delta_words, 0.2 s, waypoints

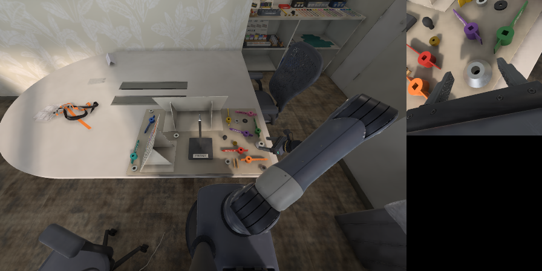R 378 721 427, -56 64 52, 68 0 73, 83. Base. Head 0 56. Camera 779, 0 83 56, 100 0 0

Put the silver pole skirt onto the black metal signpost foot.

R left 2 down 5 away 1 close 4 B500500500
